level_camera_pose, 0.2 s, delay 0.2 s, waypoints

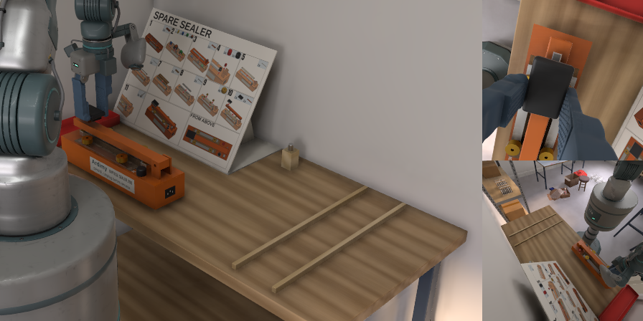R -288 763 1652, 0 100 0, 68 0 73, 39. Base. Camera 895, 2 47 88, 100 -4 0
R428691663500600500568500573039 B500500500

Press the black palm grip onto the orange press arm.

R428691663500600500568500573030
